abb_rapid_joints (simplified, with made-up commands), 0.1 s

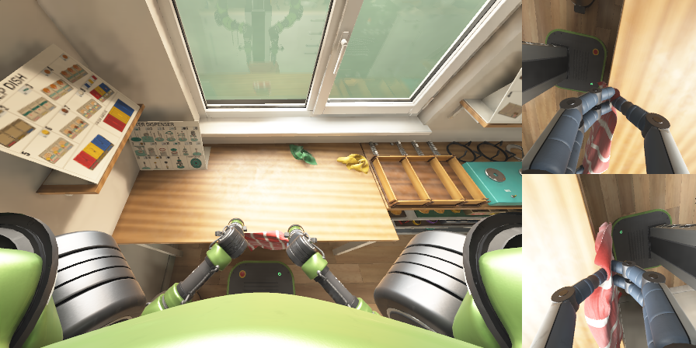R joints -39 -38 125 -31 -62 -126, 256 -140 863, -2 0 -100, -99 11 2, 1, tips 0 -8 145, 12 8 146, -12 10 146. L joints -45 -31 125 -31 -70 -125, 276 97 880, -2 0 -100, 100 10 -2, 0, tips 0 11 145, 12 -1 145, -12 0 146. Torso joints 717. Base. Head 0 58. Camera 99 -1 1708, 53 0 -85, 0 -100 0
T_ROB_R: MoveAbsJ [-39.2,-37.7,125.4,-30.8,-61.9,-125.9], v10, fine, tool0;
T_ROB_R: g_MoveTo 0.5;
T_ROB_R: Set_thumb [0.0,-8.2,145.2];
T_ROB_R: Set_index [11.5,8.4,146.3];
T_ROB_R: Set_middle [-11.5,10.4,145.5];
T_ROB_L: MoveAbsJ [-44.7,-30.9,125.1,-30.8,-69.9,-125.2], v10, fine, tool0;
T_ROB_L: g_MoveTo 0.0;
T_ROB_L: Set_thumb [0.0,10.7,144.6];
T_ROB_L: Set_index [11.5,-0.6,145.4];
T_ROB_L: Set_middle [-11.5,-0.2,146.3];
Set_torso [717.0];
Set_base [0.0,0.0,0.0];
Set_head [-0.1,58.0];

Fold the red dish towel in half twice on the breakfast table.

T_ROB_R: MoveAbsJ [-33.4,-34.3,121.2,-28.5,-58.4,-131.3], v300, fine, tool0;
T_ROB_R: g_MoveTo 0.0;
T_ROB_R: Set_thumb [0.0,21.2,126.5];
T_ROB_R: Set_index [11.5,-15.2,134.1];
T_ROB_R: Set_middle [-11.5,-11.9,134.7];
T_ROB_L: MoveAbsJ [-39.3,-27.6,120.0,-29.2,-65.6,-129.2], v300, fine, tool0;
T_ROB_L: Set_thumb [0.0,-16.4,128.3];
T_ROB_L: Set_index [11.5,19.9,133.5];
T_ROB_L: Set_middle [-11.5,22.7,133.0];
Set_base [0.1,-0.1,0.0];
